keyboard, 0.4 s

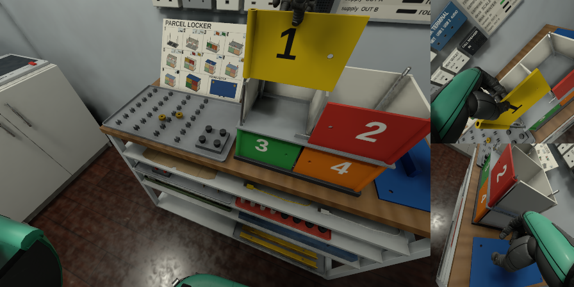R 487 277 183, 0 100 0, -70 0 71, 16, tips 15 25 125, 15 69 125, 6 43 74, -10 40 66, -21 39 59. L 127 74 331, 2 100 2, -58 3 -82, 1, tips 16 -40 124, 21 -57 125, 5 -55 125, -13 -52 122, -28 -54 109. Base. Head 15 40. Camera 478, -3 74 67, 100 4 0

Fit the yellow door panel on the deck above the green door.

R> x1 L> a3 f8 w1 e1 x1
